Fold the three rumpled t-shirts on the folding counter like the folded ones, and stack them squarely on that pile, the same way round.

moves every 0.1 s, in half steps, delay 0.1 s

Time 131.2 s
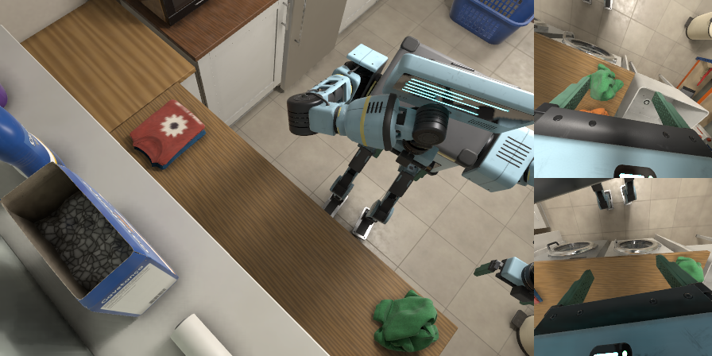C568 R594727353500600500582500443110e530705381 L651735274500600500582500443110e717691313

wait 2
L507500497500498500500
L513500494499496502500
L522498490496494502500
L532500487496492502500
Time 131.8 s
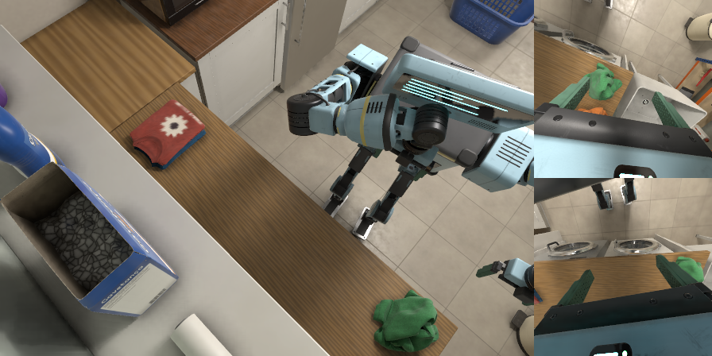C568 R594727353500600500582500443110e530705381 L653735273499600499583500445110e718692313

L539500482496490502500e529510513
L545502481495488504500
L552504481495488504500e540520515
L559510480496486507500
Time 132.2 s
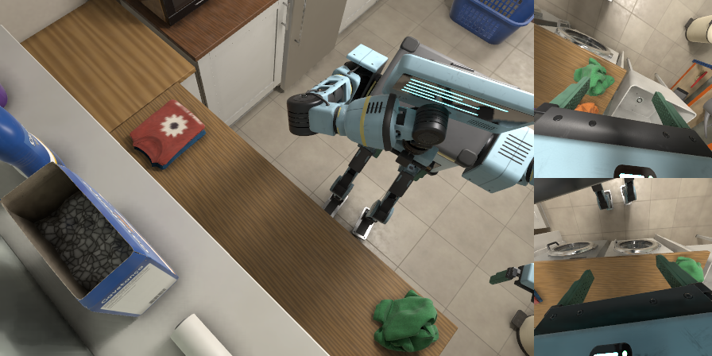C568 R594727353500600500582500443110e530705381 L662735270497600496587501451110e724695315

L562514480496484507500e547532515
L563520478496484507500
L560524479497486508500e545542514
L557534481499486509500
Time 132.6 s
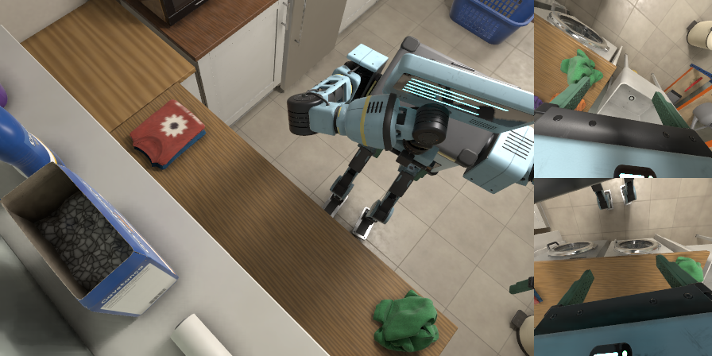C568 R594727353500600500582500443110e530705381 L676739265492599492592504462110e735702319

L550538484497488508500e540556508
L543546484499490509500
L533550485499492509500e529566502
L520556487501494510500
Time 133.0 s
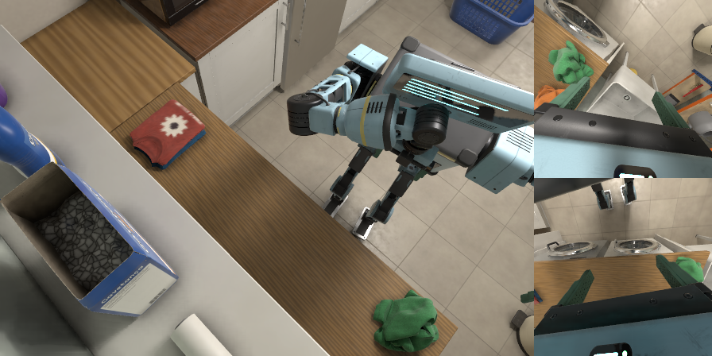C568 R594727353500600500582500443110e530705381 L686747262485598490595511469110e744715320

L506558487501496510500
L490558486500500507500e503568483
L475556487500502507500e493568477
L461552487499506506500
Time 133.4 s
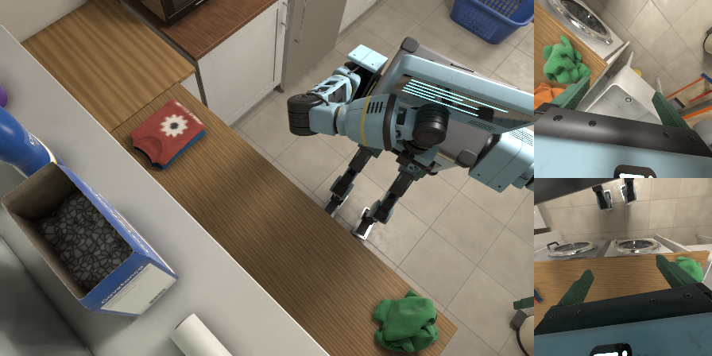C568 R594727353500600500582500443110e530705381 L686760259479597490594517471110e747731318

L447546491499508506500e478566467
L437540491497510505500e470554465
L421532491492514505500e460548459
L416534495493516503500e454548457
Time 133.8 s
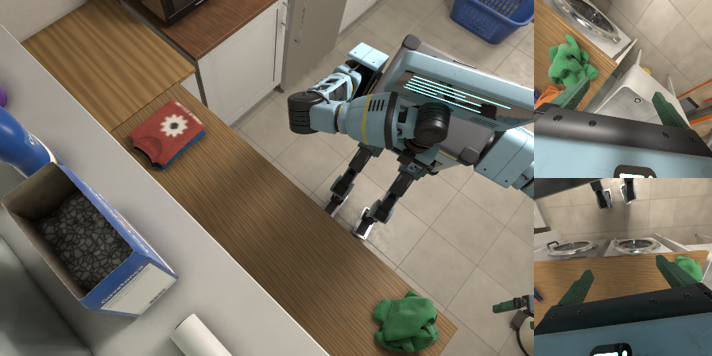C568 R595727353500600499582500443110e530704381 L674769257474596490591521464110e742744312

L415510497489516503500e450534459
L415502501488518500500e447520460
L415502504488518500500e446514462
L415494504487516499500e445508463
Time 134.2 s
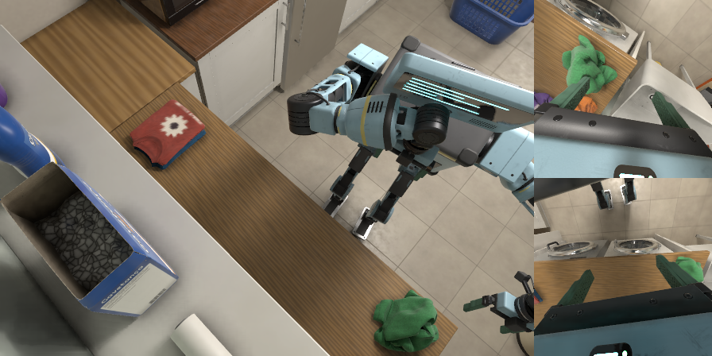C568 R594727353500600500582500443110e530705381 L656772256472595486585518451110e732752302

L419486506486516500500e447500467
L424484509484516499500e448496470
L432482512485514498500e450492474
L439480511485512498500
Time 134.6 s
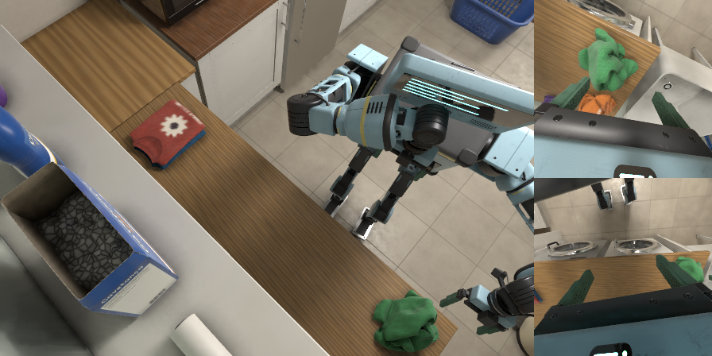C568 R594727353500600500582500443110e530705381 L638769257471593479579511440110e720753294

L445482508487512499500e461486480
L454484509488510497500
L463484510489508498500e472486488
L471486508491506499500
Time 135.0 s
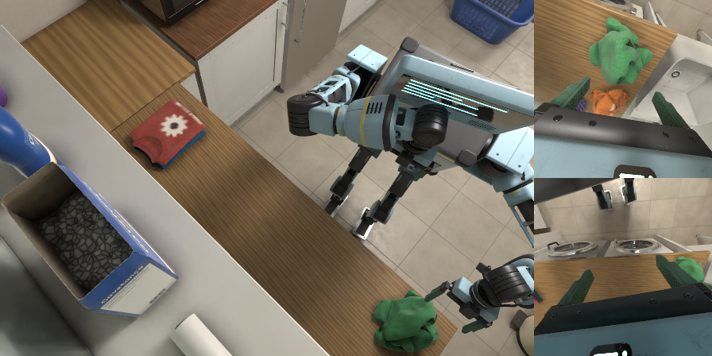C568 R594727353500600500582500443110e530705381 L627765259471592472574503433110e711750290

L478490505494504499500
L486494503496504500500
hold
L500500500
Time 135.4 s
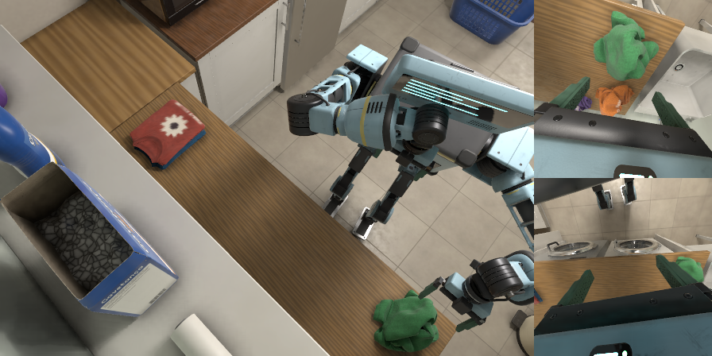C568 R594727353500600500582500443110e530705381 L623763260471591469572500431110e707749288

hold
hold
L498512499500500500495
L495528497503500499485
L493544496e503510502
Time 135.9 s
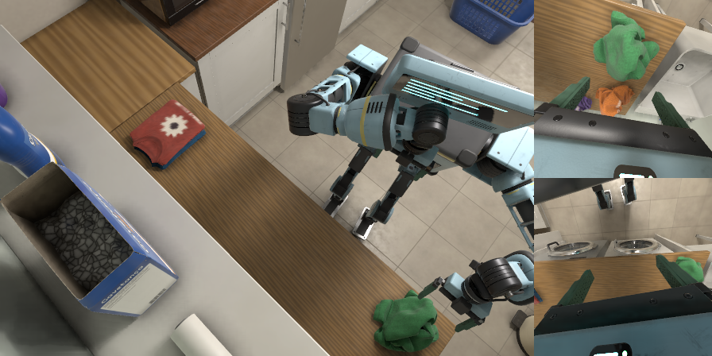C568 R594727353500600500582500443110e530705381 L623765260471591469572500431103e707749288

L492554495502500497489
L492558495502500497500
L492560495504500498490
L493560493
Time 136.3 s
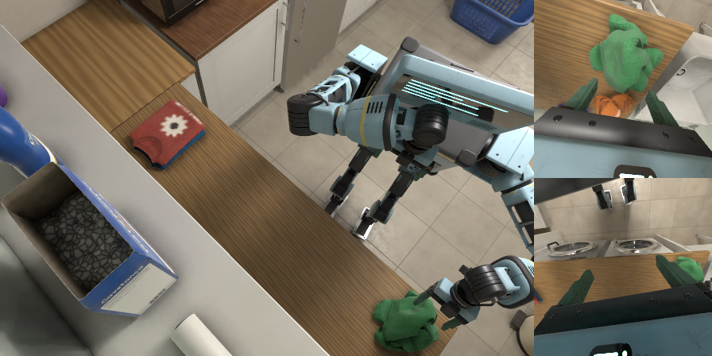C568 R594727353500600500582500443110e530705381 L621776259473592472572500431078e707753289

L494558494501500498495
L493546496501500498500
L495532497501500498500
L497518498
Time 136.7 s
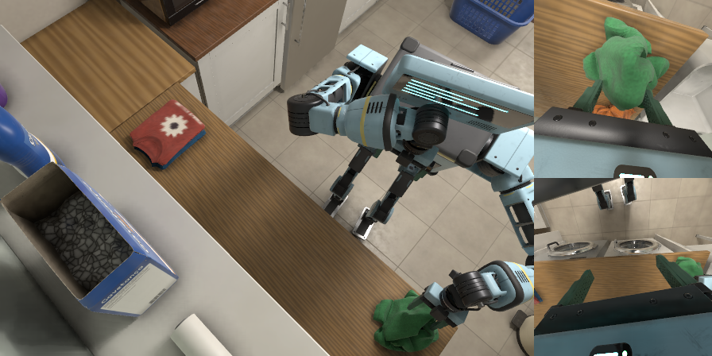C568 R594727353500600500582500443110e530705381 L620788257474593473572500431070e707757289

hold
L500500500
L500498500500500500460
L500498500500500500460
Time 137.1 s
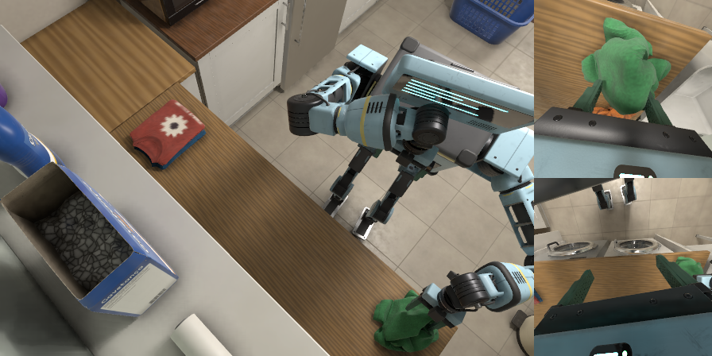C568 R594727353500600500582500443110e530705381 L620789257474593473572500431067e706758289

L500500500500500500460
L500500500500500500490
L500500500500500500490
L500500500500500500490
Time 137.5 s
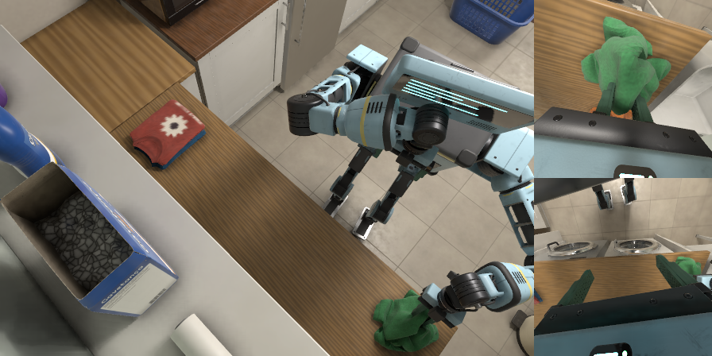C568 R594727353500600500582500443110e530705381 L620789257474593473572500431030e706758289

L500500500500500500490
L500500500500500500491
L500500500500500500493
L500500500500500500495
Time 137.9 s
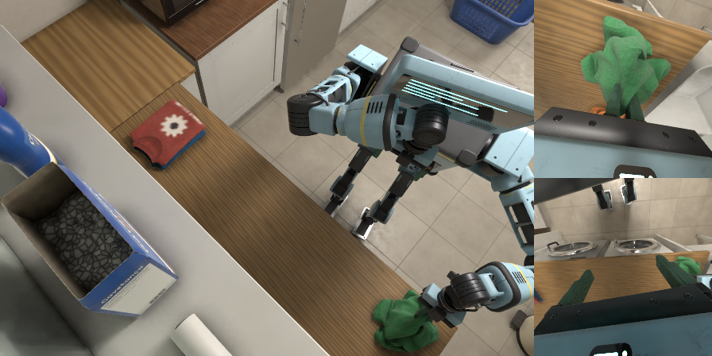C568 R594727353500600500582500443110e530705381 L620789257474593473572500431007e706758289

hold
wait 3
L494480501499502502500
L486454503497504505500
L477428507493506507500
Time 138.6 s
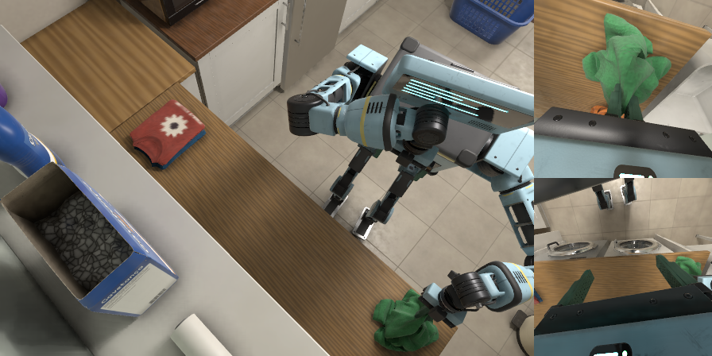C568 R594727353500600500582500443110e530705381 L619786257473592473571500430007e706758289

L470412510492508509500e480468490
L467402512492510509500
L467400512492510509500
L465404514493510512500
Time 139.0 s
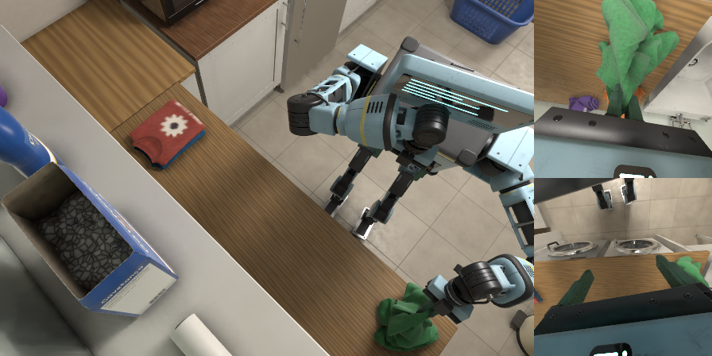C568 R594727353500600500582500443110e530705381 L612767260465589469567500426007e702752287

L468404513491510511500
L467404515491510511500
L465404518491512511500e465458495
L466404521492512514500
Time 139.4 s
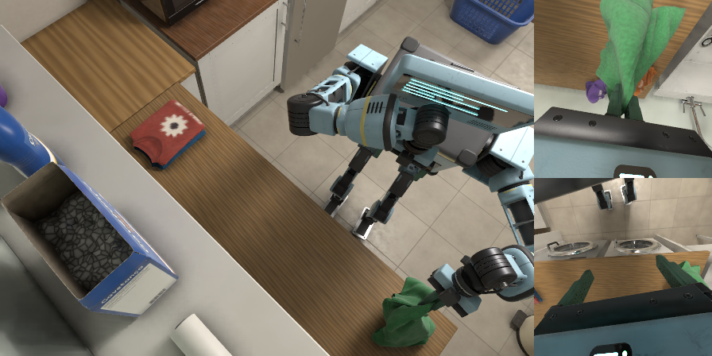C568 R594727353500600500582500443110e530705381 L605746263456583467561501421007e694745285

L465404523491514518500
L465406523492516521500
L465404523492516521500
L464404524492516521500
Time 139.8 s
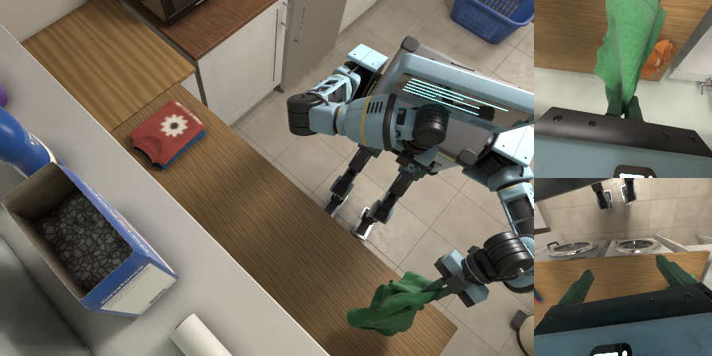C568 R594727353500600500582500443110e530705381 L597726267442575467552502415007e687737284

L461406528492516521500
L463406529491514522500e474464505
L465406530491514522500
L465408530492516521500
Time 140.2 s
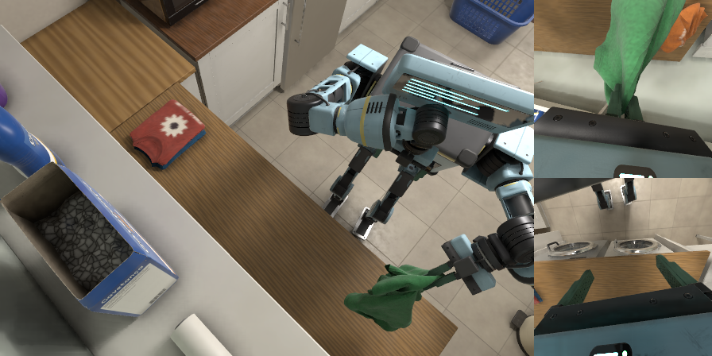C568 R594727353500600500582500443110e530705381 L589705273428563469542504409007e681729285

L461404532492516521500
L460406534490516520500
L462404535489516521500
L463406533491516522500
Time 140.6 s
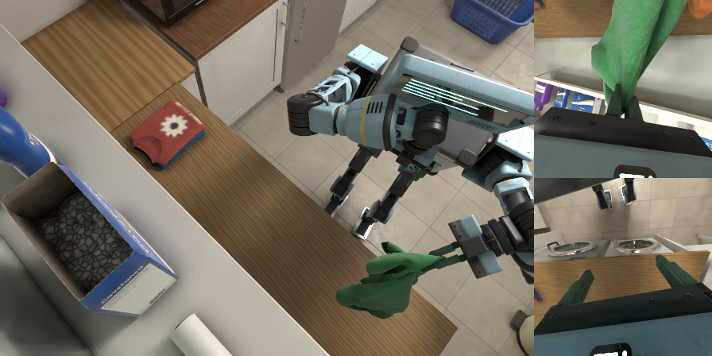C568 R594727353500600500582500443110e530705381 L581685280417549475530503405007e672721287

L464410534492514521500
L470426529494512517500
L479446522494508513500e484476514
L489472510497504508500
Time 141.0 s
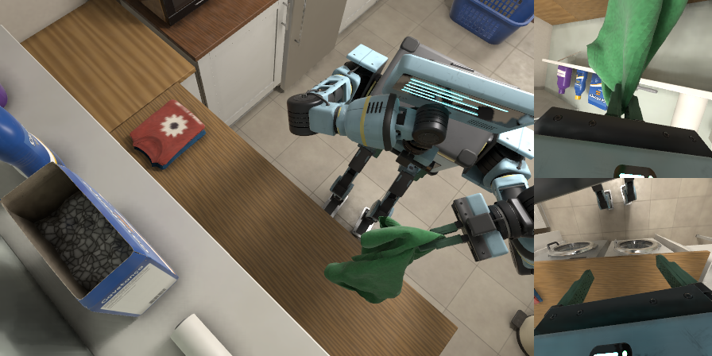C568 R594727353500600500582500443110e530705381 L574667286409536481521501402007e664714291

L498490503
hold
hold
hold
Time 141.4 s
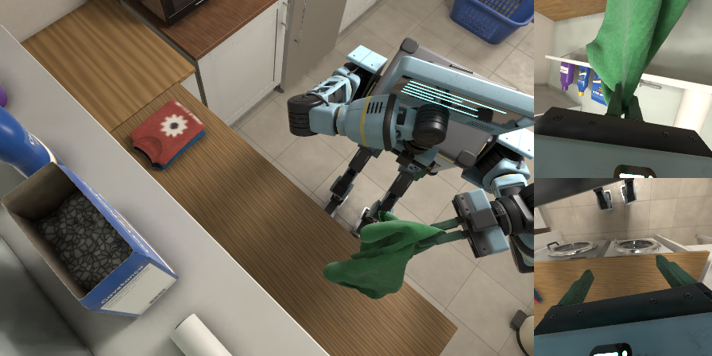C568 R594727353500600500582500443110e531705381 L573665287408534481520501402007e663712292

hold
hold
hold
hold
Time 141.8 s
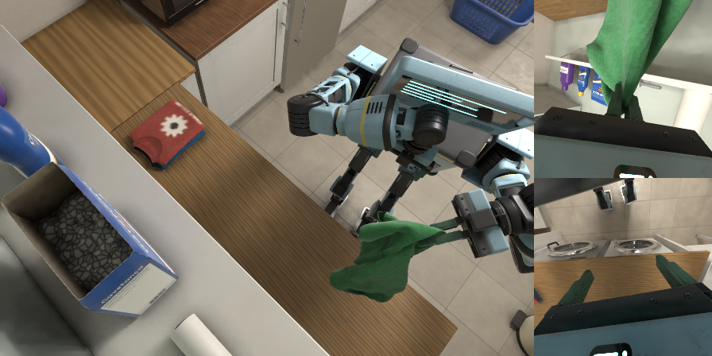C568 R594727353500600500582500443110e531705381 L573665287408534481520501402007e663712292

hold
hold
hold
hold
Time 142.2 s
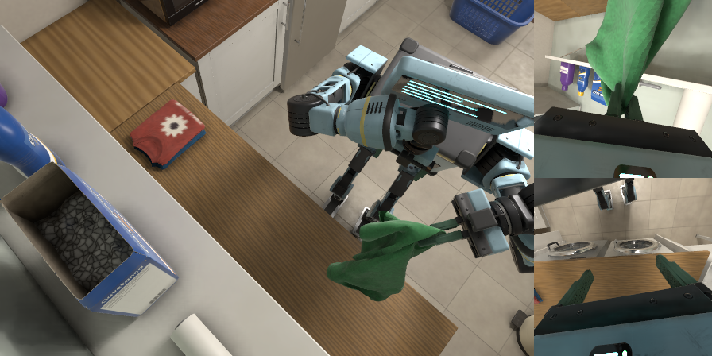C568 R594727353500600500582500443110e530705381 L573665287408534481520501402007e664712292

hold
hold
hold
hold
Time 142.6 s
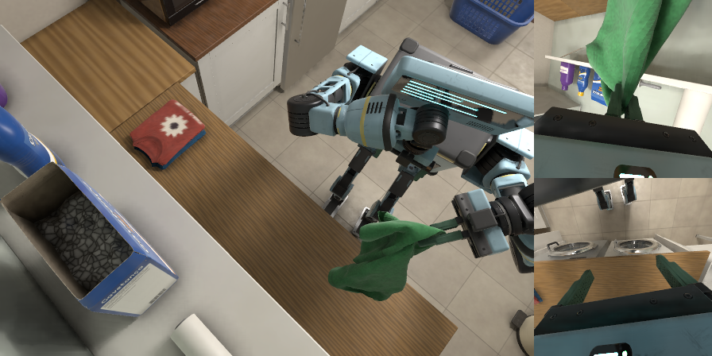C568 R594727353500600500582500443110e530705381 L573665287408534481520501402007e664712292

hold
hold
hold
hold
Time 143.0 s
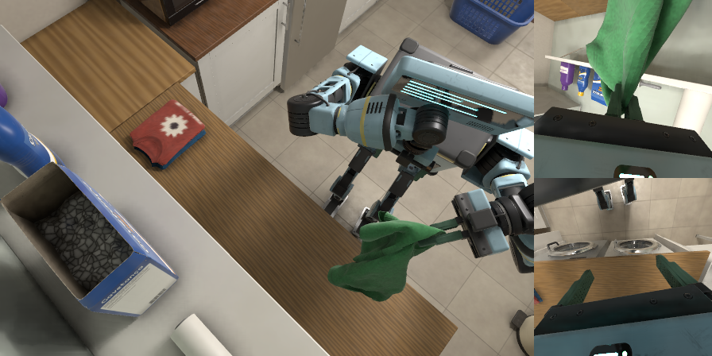C568 R594727353500600500582500443110e530705381 L573665287408534481520501402007e664712292

hold
hold
hold
R502500501501500498500
R502502504503500495500e495498504
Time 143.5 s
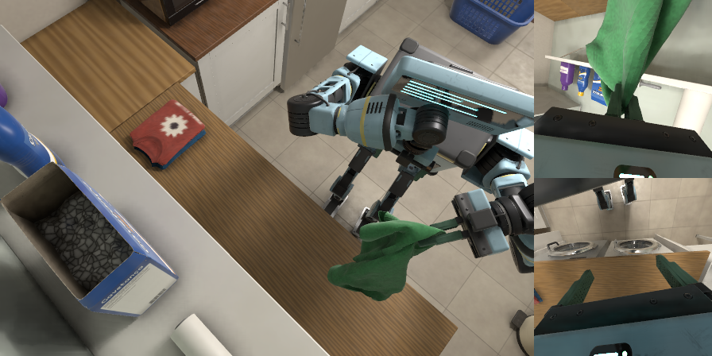C568 R594727353500600500582500443110e530705381 L573665287408534481520501402007e664712292

R505502508505502492500
R507504511507502488500e490502505
R512504515511502486500 L498502499500502500500
R516502517513502482500e486506508
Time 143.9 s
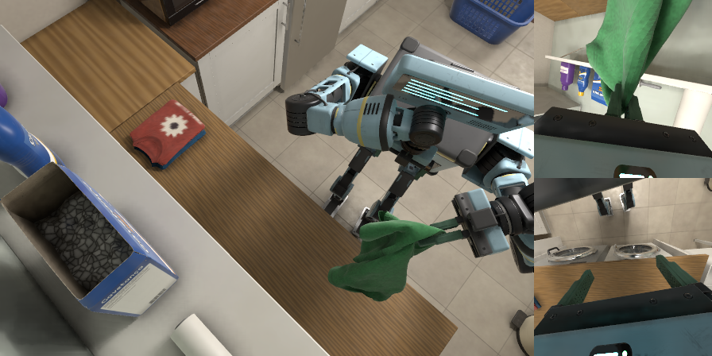C568 R595727355506600503582497442110e529706382 L573665287408534481520501402007e664712292

R516502519516504477500e481508512
R519496523517506473500e478510512
R522494525521508470500e478516512
R524488526524510465500e476516516
